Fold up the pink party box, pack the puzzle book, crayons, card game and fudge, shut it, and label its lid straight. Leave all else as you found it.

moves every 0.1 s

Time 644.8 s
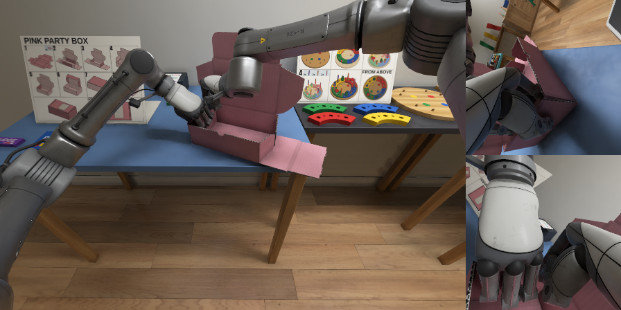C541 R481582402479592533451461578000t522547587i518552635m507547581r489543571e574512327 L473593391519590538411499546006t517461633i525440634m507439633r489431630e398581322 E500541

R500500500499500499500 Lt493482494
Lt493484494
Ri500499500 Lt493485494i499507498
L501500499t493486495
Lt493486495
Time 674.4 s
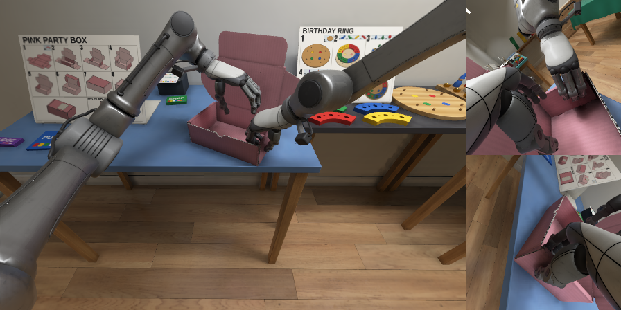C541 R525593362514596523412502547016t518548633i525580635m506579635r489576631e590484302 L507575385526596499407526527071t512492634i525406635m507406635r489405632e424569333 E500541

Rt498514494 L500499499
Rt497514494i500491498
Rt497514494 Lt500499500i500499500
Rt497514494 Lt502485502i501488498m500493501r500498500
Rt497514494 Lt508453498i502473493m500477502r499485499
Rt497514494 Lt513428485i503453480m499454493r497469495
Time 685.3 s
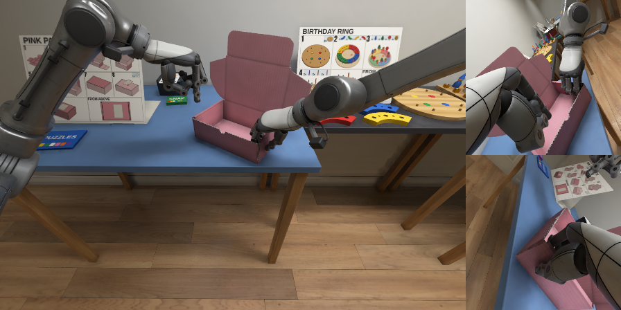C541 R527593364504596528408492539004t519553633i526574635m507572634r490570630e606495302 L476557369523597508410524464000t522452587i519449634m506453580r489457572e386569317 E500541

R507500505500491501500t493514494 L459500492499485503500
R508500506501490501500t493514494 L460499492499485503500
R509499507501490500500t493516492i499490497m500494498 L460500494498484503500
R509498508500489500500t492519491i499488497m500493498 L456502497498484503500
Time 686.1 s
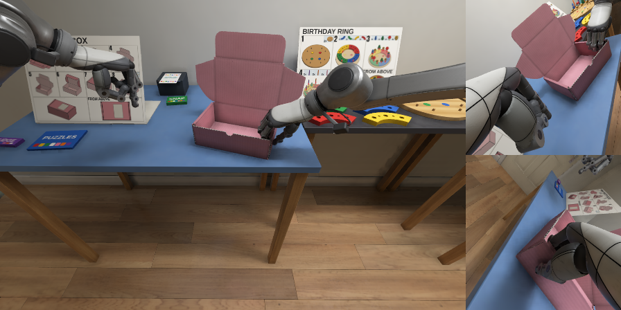C541 R534593371495596528401492509004t519553633i526575635m507572634r490570630e623519303 L437560368512599511435516426000t522452587i519449634m506453580r489457572e363565294 E500541

R505499508500490500500t491521489 L455504503498485503500
R505499507500491500500t491521489 L456503504497485503500
R505499507500492500500t491521490 L457504505497485502500
R504500506500493501500t492516493i500489497m500495498r500499500 L457504505498486502500
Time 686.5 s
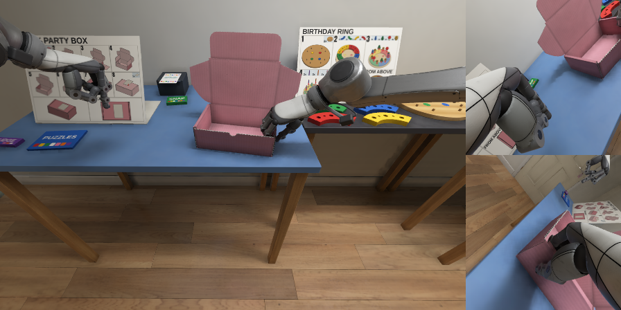C541 R536593375491596527400492494004t519553632i525575635m507572634r489569630e623525306 L417562370507599509453511412000t522452587i519449634m506453580r489457572e357562284 E500541

R502500505500494501500t493513494i500491497 L458504504498486503500
R501499505501494500500t493514494 L459503503498486503500
R501499504501495500500t493514494i499491498 L460503503498486502500
R501500502500498500500t493514493m500496498 L461505504498487502500
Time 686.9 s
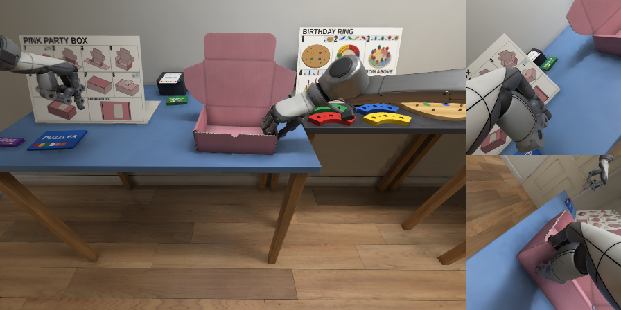C541 R537593377488596527401492485004t519553633i526575635m507572634r489570630e623528308 L398564372503600506472507404000t522452587i519449634m506453580r489457572e353560277 E500541

Rt493514493 L463508506498488502500
Rt493514494 L466510508498490502500
Rt493514494 L467512510498492501500
Rt493514494 L468513512498493501500
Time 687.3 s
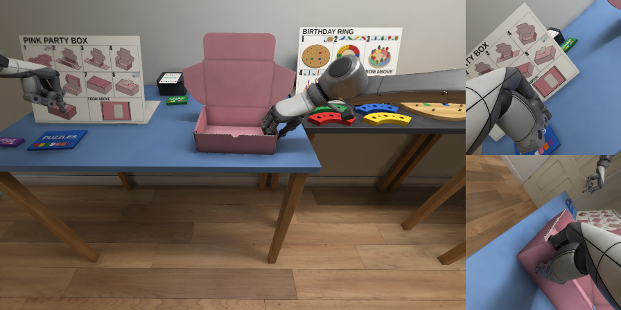C541 R537594377488596526401492485004t519553633i526575635m507572634r489570630e622528308 L382569376501600503487503401000t522452587i519449634m506453580r489457572e352559275 E500541

Rt493514494 L469513512499494501500
Rt493514494 L472513511499494501500
Rt493514494 L473513511499494501500
Rt493514494 L473512511499494501500
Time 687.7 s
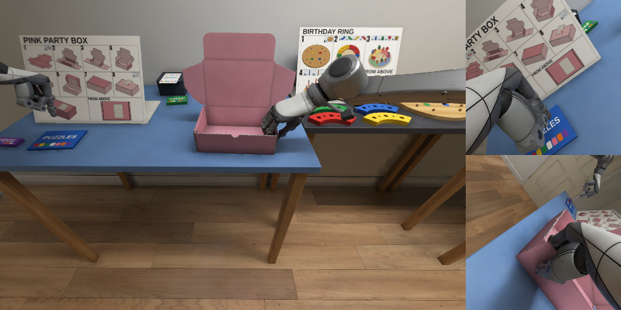C541 R537594377488596526401492485004t519553633i526575635m507572634r489570630e622528308 L369575381500600500497500400000t522452587i519449634m506453580r489457572e353561277 E500541

Rt493514494 L473511511499494501500
Rt493514494 L474511510499494501500
Rt493514494 L480510508499495501500
Rt493514494 L490505504
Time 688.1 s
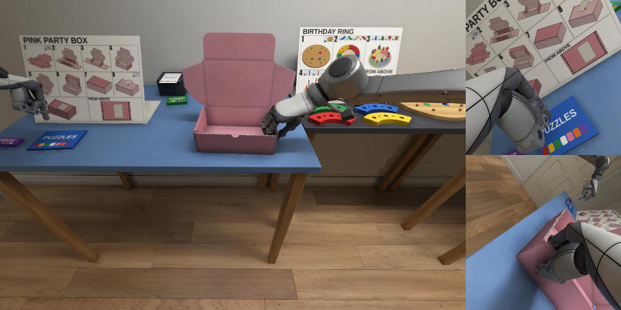C541 R537594377488596526401492485004t519553633i526575635m507572634r489570630e622528308 L358580386500600498505498400000t522452587i519449634m506453580r489457572e355563280 E500541

Rt493514494
Rt493514494
Rt493514494
Rt493514494
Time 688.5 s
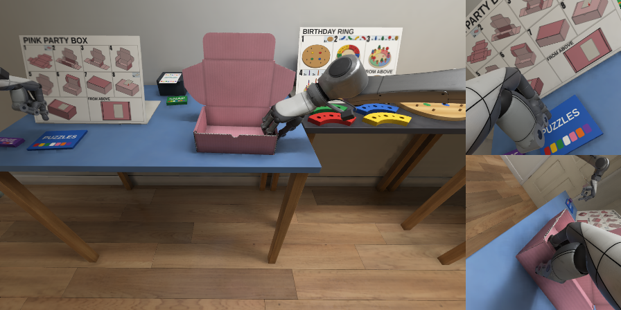C541 R537594377488596526401492485004t519553633i526575635m507572634r489570630e622528308 L357581386499600498506498400000t522452587i519449634m506453580r489457572e355563280 E500541

R501499499t493514494
R502499499t493514494 L503498499
Rt493514493
Rt493514493
Rt493514494
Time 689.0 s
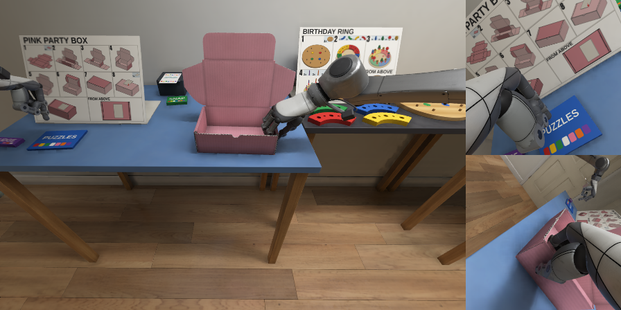C541 R537594377488596526401492485004t519553633i526575635m507572634r489570630e623528308 L357581386499600498506498400000t522452587i519449634m506453580r489457572e355563280 E500541

Rt493514494
Rt493514494
Rt493514494 Lt500499505i499493502m500500502
Rt493514494 Lt497504525i498476505m499497519r500501510
Rt493514494 Lt492526544i501456504m499483541r499492537
Rt493514494 Lt488551539i503451500m499450549r498464555
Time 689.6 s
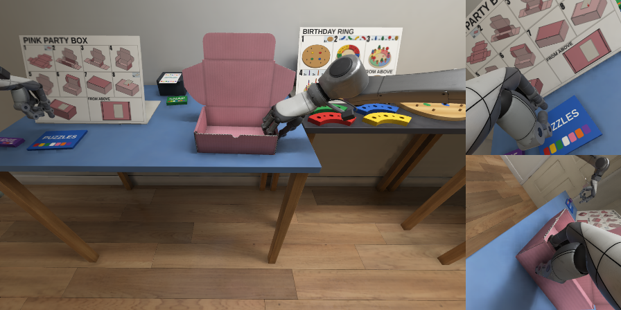C541 R537594377488596526401492485004t519553633i526575635m507572634r489570630e623528308 L357581386499600498506498400019t517466624i518416639m505444613r488455599e355563280 E500541

Rt493514494 Lt490551519i507465496m501440533r499435545
Rt493514494 Lt495531502i505481496m501455512r501441520
Rt493514493 Lt498512498i504490497m501479500r501471504
Rt493514493 Lt499505499r501488499
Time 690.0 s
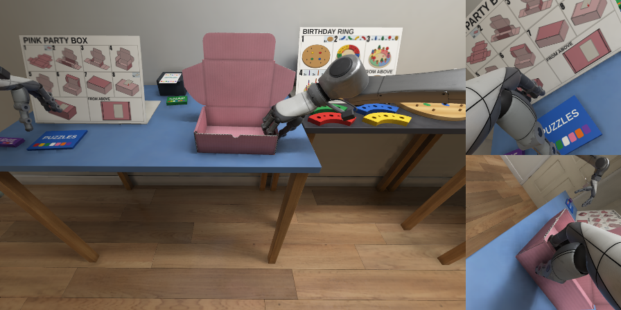C541 R537594377488596526401492485004t519553633i526575635m507572634r489570630e623528308 L357581386499600498506498400101t509508633i524393637m506389635r489392633e355563280 E500541

Rt493514494 L501499499
Rt493514494 L500504500m500499500
Rt493514494 L499510500501500500500r500498499
Rt493514494 L499514500502500500500
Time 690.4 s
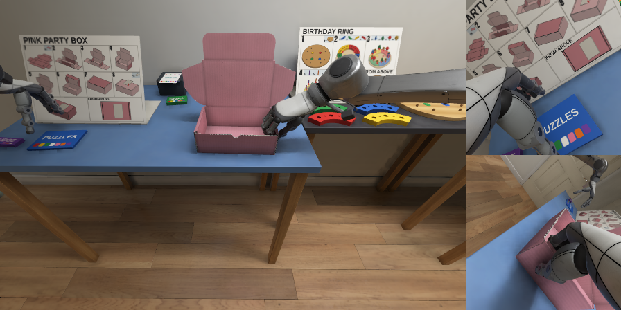C541 R537594377488596526401492485004t519553633i526575635m507572634r489570630e623528308 L357584387499600499506499400104t509510633i525393636m506387635r489387631e355564280 E500541

Rt493514494 L499516501
Rt493514494 L499516501502500500500
Rt493514494 L500516501
Rt493514494m500495499 L500516501501501500500
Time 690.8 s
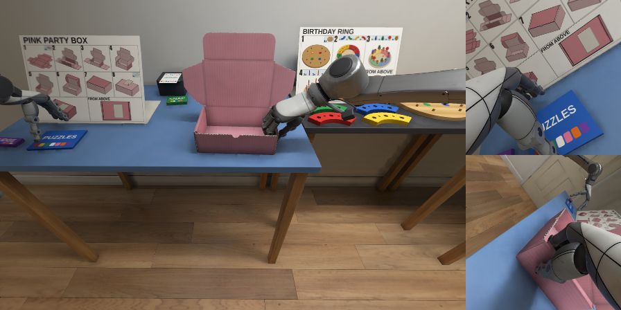C541 R537594377488596526401492485004t519553633i526575635m507572634r489570630e623528308 L356591388500600501505501400104t509510633i525393636m506387635r489387631e355568278 E500541

Rt493514494 L500516501
Rt493514493 L500514499
Rt493514493 L500511498
Rt493514493 L500507498
